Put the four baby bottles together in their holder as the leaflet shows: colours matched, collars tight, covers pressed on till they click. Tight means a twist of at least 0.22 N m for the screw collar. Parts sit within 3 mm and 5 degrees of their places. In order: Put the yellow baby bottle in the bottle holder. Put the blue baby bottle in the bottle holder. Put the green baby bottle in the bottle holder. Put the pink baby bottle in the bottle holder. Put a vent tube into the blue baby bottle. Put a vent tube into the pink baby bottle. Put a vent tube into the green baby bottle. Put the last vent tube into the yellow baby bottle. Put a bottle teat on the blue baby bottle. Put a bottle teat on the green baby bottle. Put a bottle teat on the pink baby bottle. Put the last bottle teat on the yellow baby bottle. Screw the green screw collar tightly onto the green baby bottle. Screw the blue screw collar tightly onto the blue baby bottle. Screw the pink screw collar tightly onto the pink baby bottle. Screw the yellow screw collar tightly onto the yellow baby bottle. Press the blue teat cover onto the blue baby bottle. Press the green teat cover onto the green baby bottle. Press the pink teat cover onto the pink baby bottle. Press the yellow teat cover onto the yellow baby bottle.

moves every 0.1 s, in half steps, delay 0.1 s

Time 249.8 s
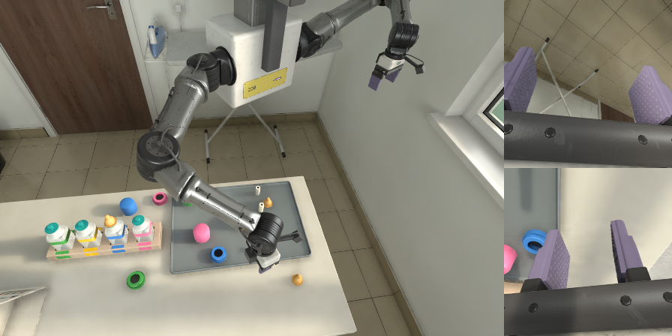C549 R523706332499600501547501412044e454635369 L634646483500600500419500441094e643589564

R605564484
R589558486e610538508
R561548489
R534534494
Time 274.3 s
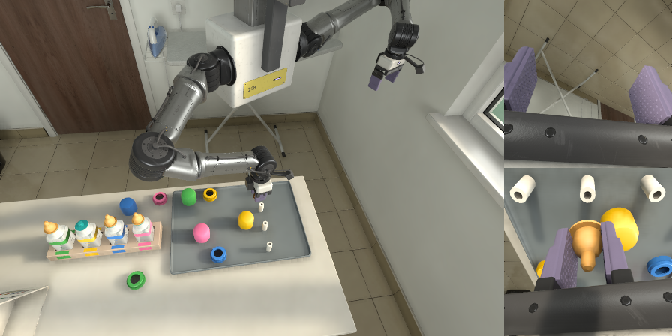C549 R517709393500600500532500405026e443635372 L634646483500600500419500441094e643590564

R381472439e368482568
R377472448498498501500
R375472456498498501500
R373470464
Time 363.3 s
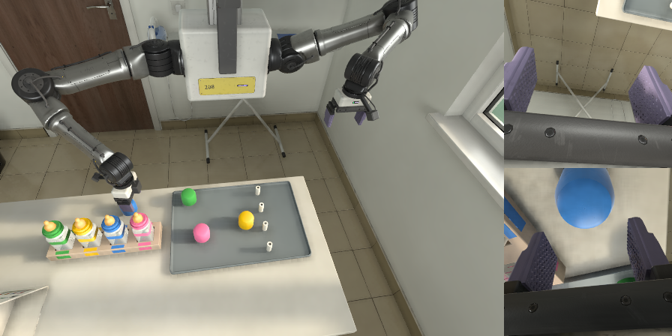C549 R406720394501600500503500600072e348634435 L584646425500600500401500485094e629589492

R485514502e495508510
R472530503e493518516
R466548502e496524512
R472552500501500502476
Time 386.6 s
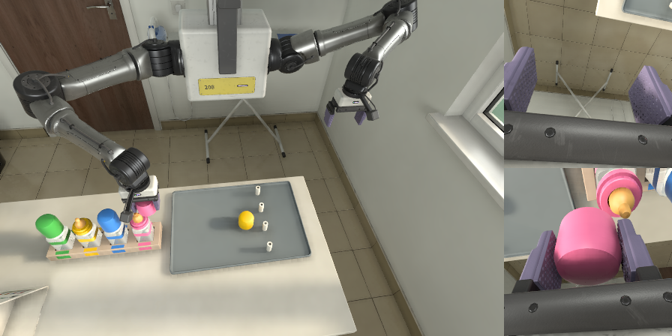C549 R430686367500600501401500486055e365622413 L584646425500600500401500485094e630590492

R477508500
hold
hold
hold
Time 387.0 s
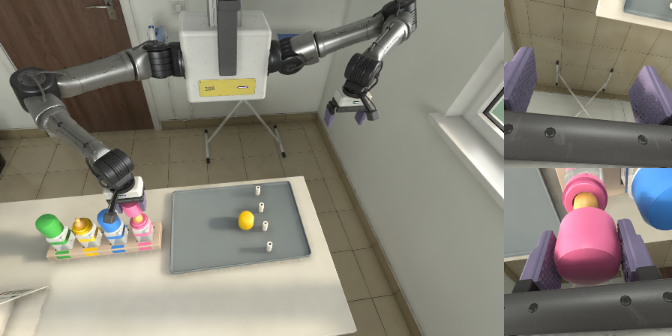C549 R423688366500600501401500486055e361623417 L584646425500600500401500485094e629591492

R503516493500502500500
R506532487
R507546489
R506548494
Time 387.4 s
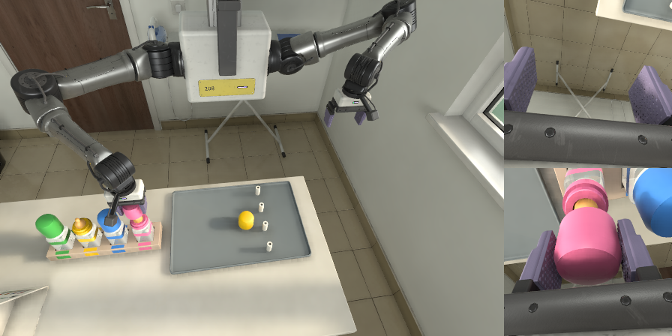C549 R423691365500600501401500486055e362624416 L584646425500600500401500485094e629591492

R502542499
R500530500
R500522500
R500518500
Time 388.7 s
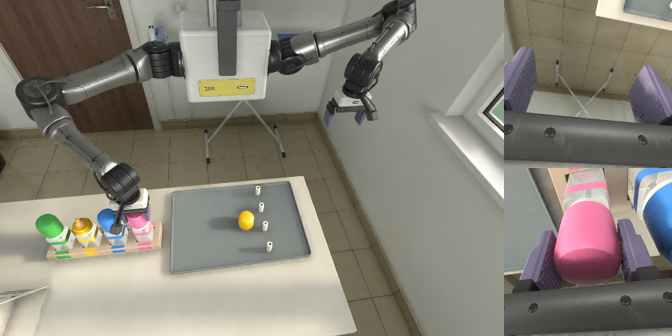C549 R424699365499600501401500486055e364628414 L584646425500600500401500485094e629591492

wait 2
R500504500
R502510499499500498514
R502508499499500498513
hold
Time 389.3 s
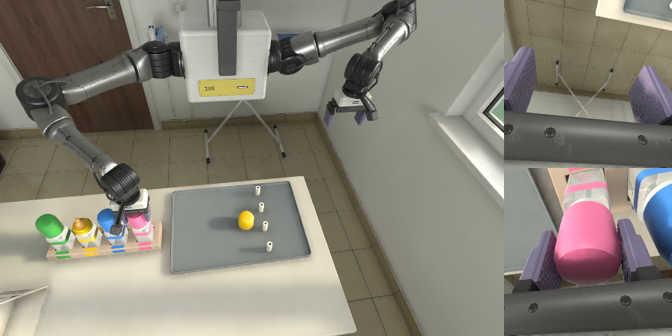C549 R424700364500600501401500486055e364628414 L584646425500600500401500485094e629591492

R502500499
hold
hold
hold
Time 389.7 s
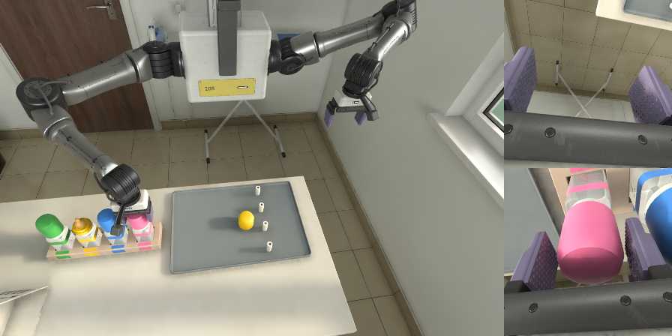C549 R424700364500600500401500486068e364628414 L584646425500600500401500485094e629591492

hold
hold
R498478501500500500504e498484504
R501454502e498474504
R511430503
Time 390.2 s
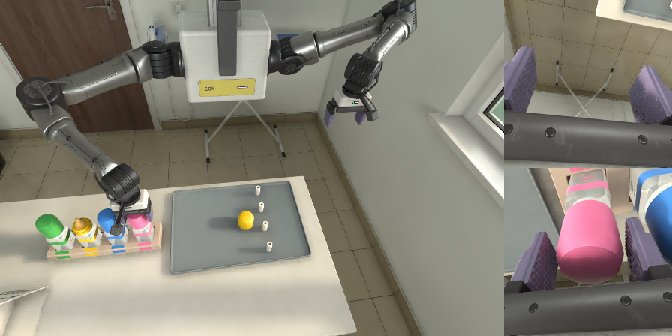C549 R424699365500600500401500486068e364627414 L584646425500600500401500485094e629591492

R529424506
R562444514
R593472523
R613506528e566488446
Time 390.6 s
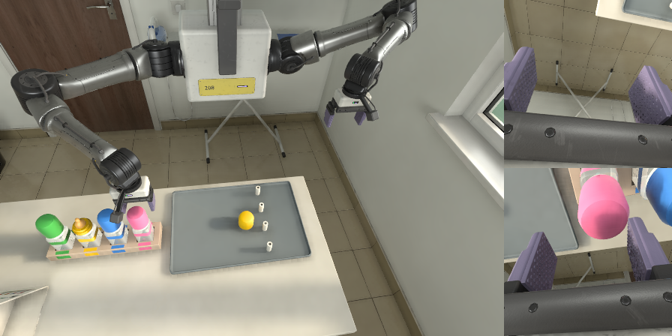C549 R430685366500600500401500486072e365622413 L584646425500600500401500485094e629590492

R616528530
R616544533
R617550535
R618552534
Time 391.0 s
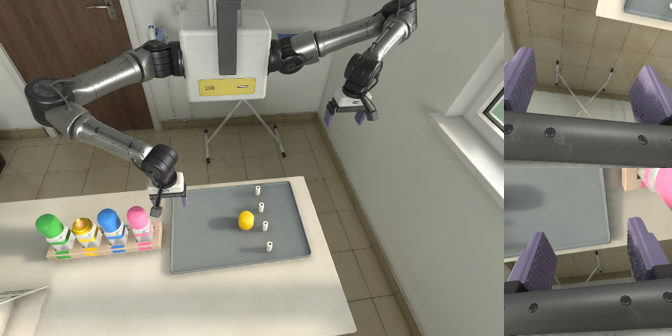C549 R454689372500600500401500486072e380622402 L584646425500600500401500485094e629590492

R620550533e604526451
R621552530500498500500e610526457
R619552526e614532464
R613554525e613538474
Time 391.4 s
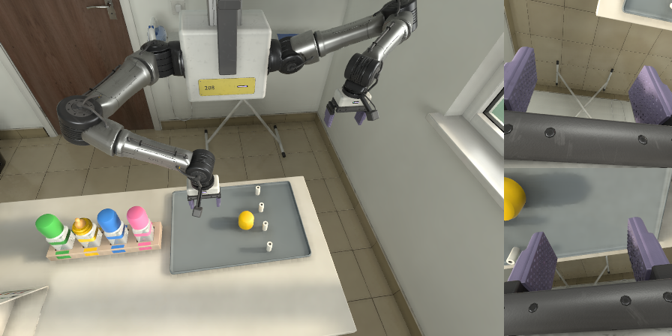C549 R478700379500600500401500486072e402627392 L584646425500600500401500485094e629590492

R608552524
R599554524
R588552522
R560546515
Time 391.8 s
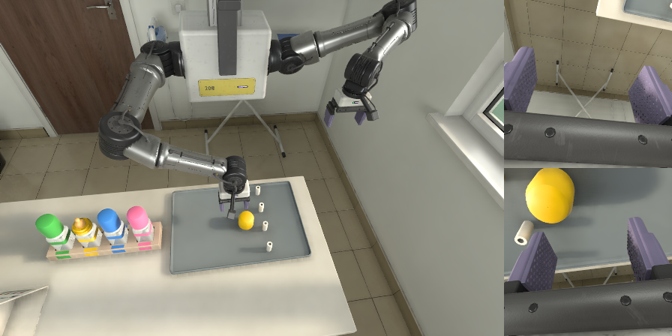C549 R501711385499600501401499486072e425636388 L584646425500600500401500485094e629590492

R534534510
R511518503
hold
hold
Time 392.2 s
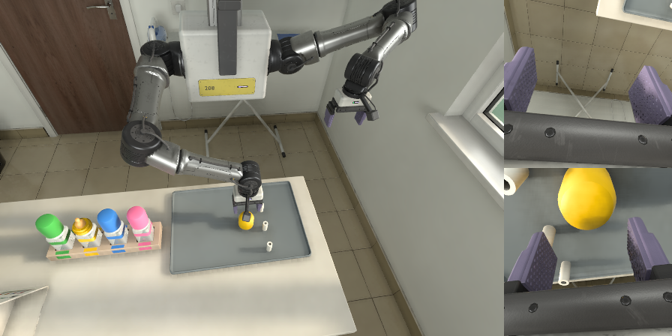C549 R510718387499600500401500486072e434642389 L584646425500600500401500485094e629590492

R498500501
R499504498
R500516488
R500532477e507516503
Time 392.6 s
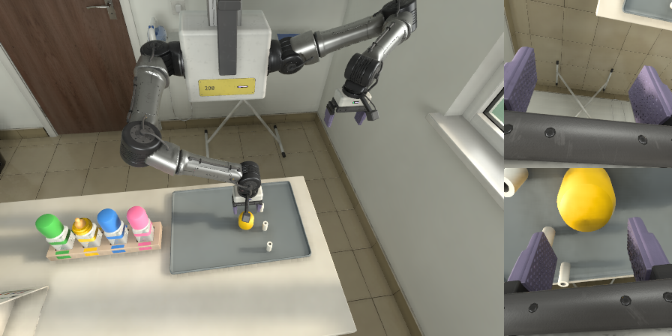C549 R510719387500600500401500486072e434642389 L584646425500600500401500485094e629590492

R501546474e512522504
R501550478500500500476
R500544488
R501530497
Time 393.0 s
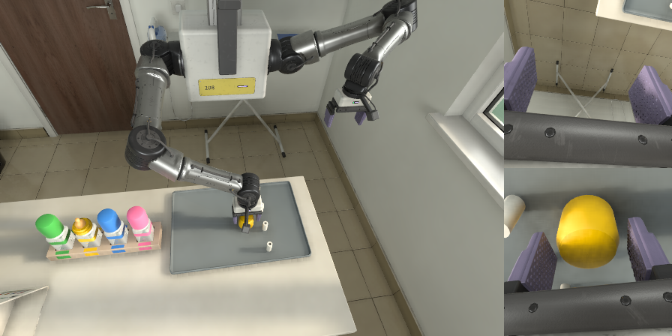C549 R510728382500600501401500486072e436647390 L584646425500600500401500485094e629590492

R500514500
hold
hold
R500500500
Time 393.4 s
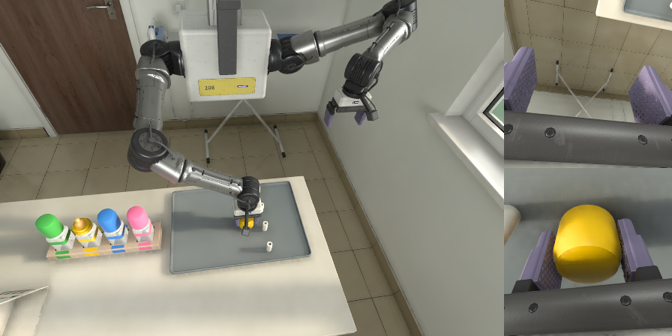C549 R510731382500600500401500486055e437650390 L584646425500600500401500485094e629590492

hold
R500500500500500500490
R500498500
R499484498
R499466498
R499450498
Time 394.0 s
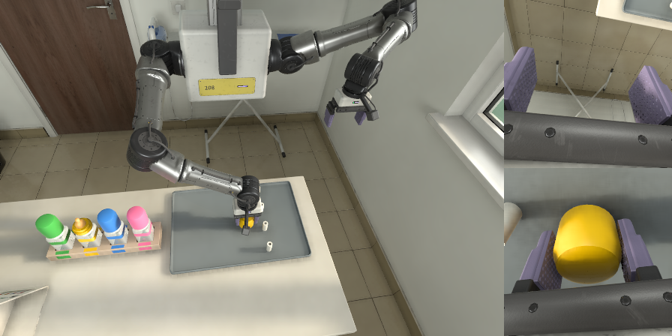C549 R510729382500600500401500486055e436649390 L584646425500600500401500485094e629590492

R499444503
R501456502
R501472502e498476497
hold
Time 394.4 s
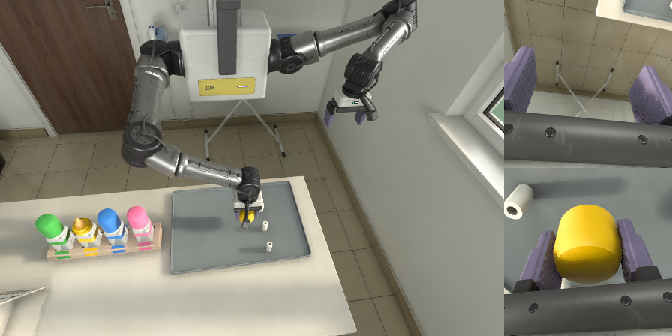C549 R510719382500600500401500486055e434643389 L584646425500600500401500485094e629590492

R502496499
hold
hold
R496478500
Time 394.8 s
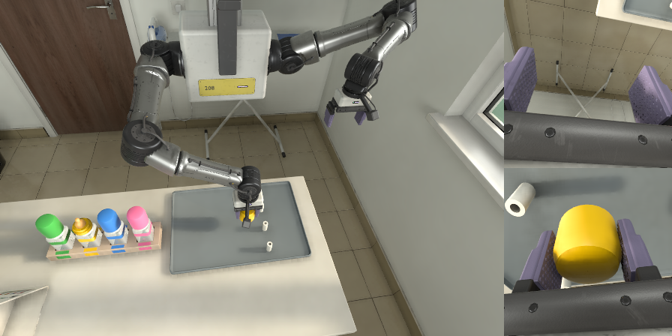C549 R510718382500600500401500486055e434641389 L584646425500600500401500485094e629590492

R487452498
R464426491
R437416489
R406418484e403442505 Le500498500
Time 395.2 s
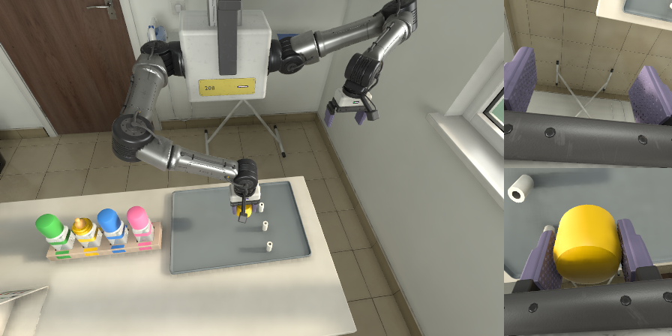C549 R505707381500600500401500486055e430636388 L584646425500600500401500485094e629590492

R384432481e387448514
R371450480e373462525
R367464480e372470535
R364472479e379476543
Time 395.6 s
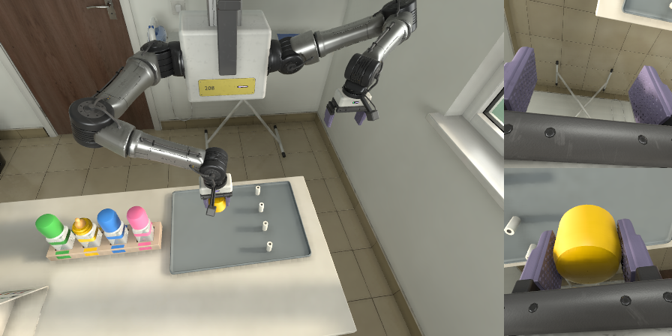C549 R482694377500600500401500486055e407626391 L584646425500600500401500485094e629590492

R365474478
R366476476
R364478477
R363474478e401494569
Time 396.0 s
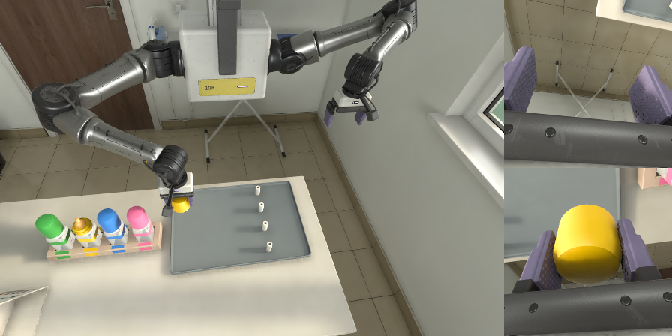C549 R454689372500600500401500486055e383623400 L584646425500600500401500485094e630590492

R364470479e409488574
R363470482e417494576
R362472485e426502575
R364476484e433504575
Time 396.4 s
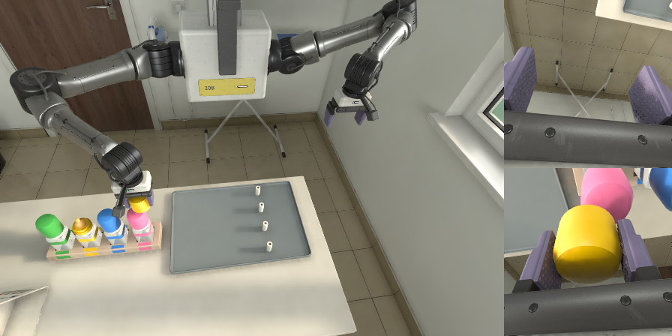C549 R425683368500600500401500486055e363621415 L584646425500600500401500485094e629590492

R365480481500502500500e447504567
R364488479e456508562
R365498478e466510551
R385522480
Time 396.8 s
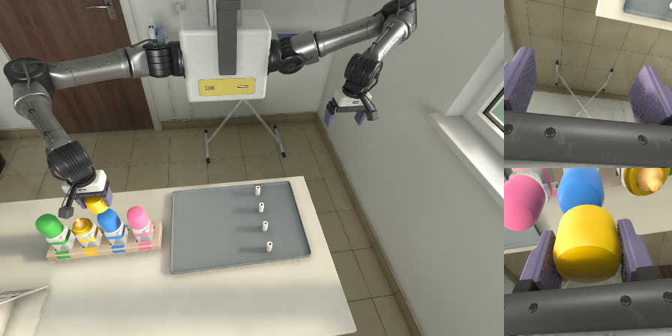C549 R397679364501600501401501486055e351623430 L584646425500600500401500485094e629590492

R412538486
R451542492
R482534497
R499518498
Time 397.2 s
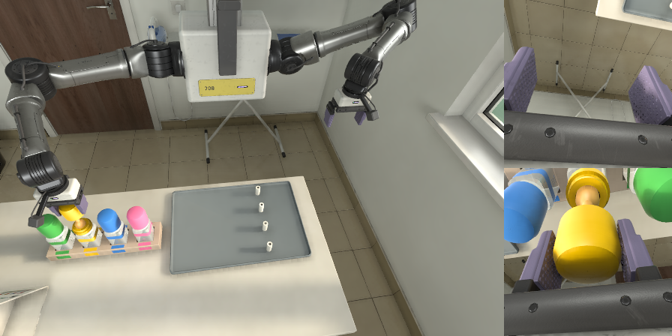C549 R381686361500600501401500486055e348626435 L584646425500600500401500485094e629590492

hold
R502500499
hold
R500502500
R501514495
